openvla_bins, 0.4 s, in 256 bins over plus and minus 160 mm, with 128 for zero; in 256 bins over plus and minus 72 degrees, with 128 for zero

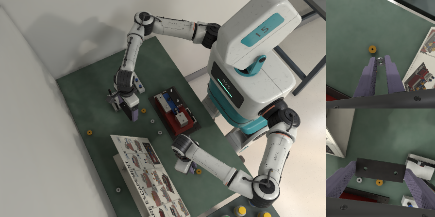R -165 6 1266, -7 47 88, -59 -73 34, 104. L 128 261 1170, 23 51 83, -44 82 -38, 18. Base. Camera 2118, -1 -42 -91

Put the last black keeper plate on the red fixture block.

177 103 124 128 131 134 188 137 104 128 124 127 101 0 128 128 128
